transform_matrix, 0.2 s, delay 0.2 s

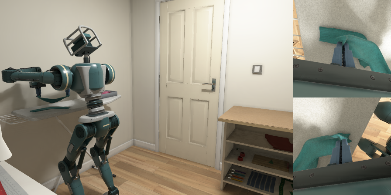R 314 -10 1000, 1 0 -100, -86 -51 -1, 2. L 437 178 999, -1 0 -100, -6 -100 0, 4. Base. Camera -1264 1029 1286, 57 -80 -18, -82 -58 0
right matrix: 0.508 -0.861 0.007 0.314 -0.861 -0.508 0.003 -0.010 0.001 -0.007 -1.000 1.000; gripper: 0.002
left matrix: 0.998 -0.055 -0.006 0.437 -0.055 -0.998 -0.001 0.178 -0.006 0.001 -1.000 0.999; gripper: 0.004
base: 0.000 0.000 0.000

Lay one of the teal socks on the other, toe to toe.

right matrix: 0.508 -0.861 0.007 0.314 -0.861 -0.508 0.004 -0.010 0.000 -0.008 -1.000 1.000; gripper: 0.005
left matrix: 0.998 -0.055 -0.006 0.437 -0.055 -0.999 0.000 0.178 -0.006 0.000 -1.000 0.999; gripper: 0.006
base: 0.001 0.029 0.019
